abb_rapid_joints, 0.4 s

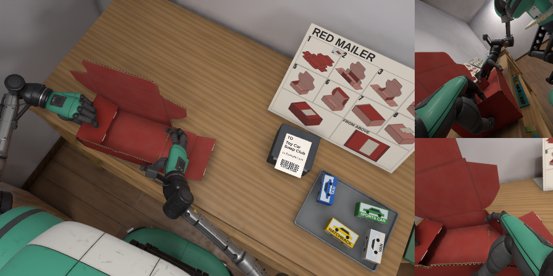R joints 36 18 -71 113 -7 -57 110, 408 171 51, 10 77 -63, 99 -14 -1, 96, tips 15 -21 117, 25 111 120, 3 127 114, -13 119 114, -28 111 98. L joints 7 45 19 79 114 -102 -90, 390 374 61, 9 -55 -83, -13 82 -56, 26, tips 14 -11 124, 16 -61 122, 6 -45 70, -10 -44 63, -21 -40 56. Torso joints 227. Base. Camera 200 -77 960, 31 13 -94, 43 -90 2
T_ROB_R: MoveAbsJ [35.7,18.1,-70.6,112.5,-6.7,-57.3,110.4], vmax, fine, tool0;
T_ROB_R: g_MoveTo 96.0;
T_ROB_R: Set_thumb [15.4,-21.1,117.1];
T_ROB_R: Set_index [25.2,111.0,119.5];
T_ROB_R: Set_middle [3.3,126.9,113.6];
T_ROB_R: Set_ring [-13.4,119.5,114.5];
T_ROB_R: Set_little [-28.1,111.1,97.5];
T_ROB_L: MoveAbsJ [6.6,45.0,18.7,79.4,114.5,-102.2,-90.3], vmax, fine, tool0;
T_ROB_L: g_MoveTo 26.4;
T_ROB_L: Set_thumb [14.2,-11.4,124.0];
T_ROB_L: Set_index [16.2,-60.9,122.1];
T_ROB_L: Set_middle [6.4,-44.8,69.7];
T_ROB_L: Set_ring [-10.2,-43.8,62.8];
T_ROB_L: Set_little [-21.2,-39.9,55.8];
Set_torso [227.0];
Set_base [0.0,0.0,0.0];

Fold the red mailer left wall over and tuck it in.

T_ROB_R: MoveAbsJ [36.0,17.7,-70.4,111.6,-5.4,-57.2,110.3], vmax, fine, tool0;
T_ROB_R: Set_thumb [14.6,-20.4,117.2];
T_ROB_R: Set_index [21.9,114.8,117.7];
T_ROB_R: Set_middle [4.1,117.9,117.8];
T_ROB_R: Set_ring [-12.6,116.9,115.6];
T_ROB_R: Set_little [-28.0,111.2,97.8];
T_ROB_L: MoveAbsJ [8.2,44.2,15.4,74.2,113.9,-101.9,-94.7], vmax, fine, tool0;
T_ROB_L: g_MoveTo 13.3;
T_ROB_L: Set_thumb [15.2,-23.6,124.0];
T_ROB_L: Set_index [15.3,-63.2,124.2];
T_ROB_L: Set_middle [6.4,-43.5,71.0];
T_ROB_L: Set_ring [-10.2,-41.0,63.1];
T_ROB_L: Set_little [-20.9,-39.7,57.1];
Set_torso [225.3];
